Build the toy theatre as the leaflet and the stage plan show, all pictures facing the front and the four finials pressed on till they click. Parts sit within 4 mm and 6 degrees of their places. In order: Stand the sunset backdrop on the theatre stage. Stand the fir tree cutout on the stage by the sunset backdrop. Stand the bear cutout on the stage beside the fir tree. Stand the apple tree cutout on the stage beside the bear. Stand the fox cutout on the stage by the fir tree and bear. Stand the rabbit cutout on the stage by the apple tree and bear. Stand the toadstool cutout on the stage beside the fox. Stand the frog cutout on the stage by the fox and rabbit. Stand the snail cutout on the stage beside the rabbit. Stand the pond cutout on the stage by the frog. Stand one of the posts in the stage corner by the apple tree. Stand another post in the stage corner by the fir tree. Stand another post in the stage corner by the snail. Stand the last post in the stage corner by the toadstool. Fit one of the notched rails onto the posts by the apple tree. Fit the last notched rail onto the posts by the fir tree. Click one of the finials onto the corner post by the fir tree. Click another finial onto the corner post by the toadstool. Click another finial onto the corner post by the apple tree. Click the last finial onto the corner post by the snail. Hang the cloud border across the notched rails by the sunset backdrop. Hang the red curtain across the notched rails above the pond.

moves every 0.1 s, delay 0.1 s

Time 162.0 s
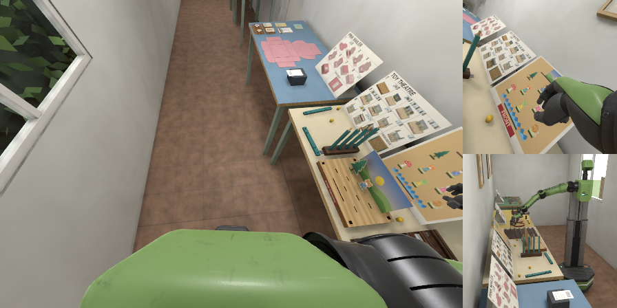C559 R702643286527594520566467567018t515543623i521578626m504574626r491533567e620570228

R503499493
R502499495
hold
R501499498
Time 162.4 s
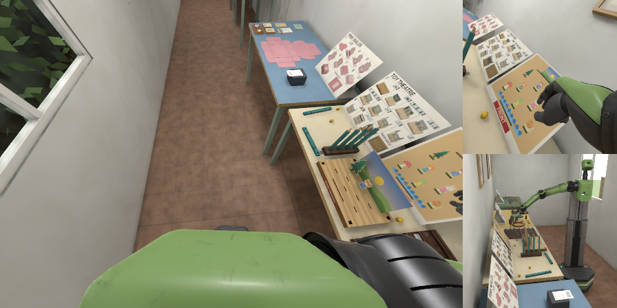C559 R704643282527594520567467566018t515543623i521578626m504574626r491533567e620571227

hold
hold
hold
B500500499
B500500490
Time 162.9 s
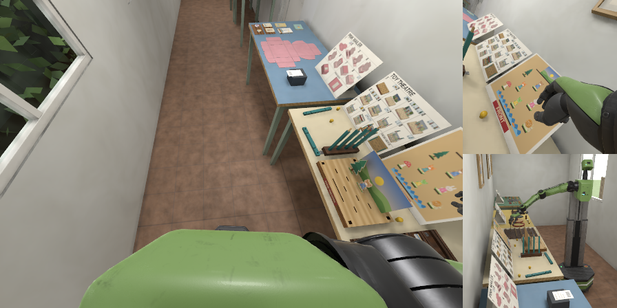C559 R705643282527594519567467566018t515543623i521578626m504574626r491533567e620571227

B500500474
R500500498 B500500457
R501500497 B500500443
R501500497 B500500433
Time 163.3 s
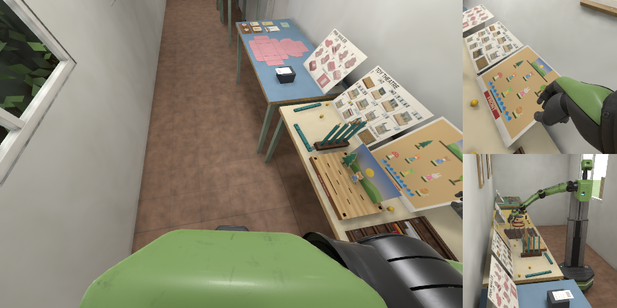C559 R705643281527594519567467566018t515543623i521578626m504574626r491533567e620571229

B500500428
B500500429
R499500500 B500500435
B500500445
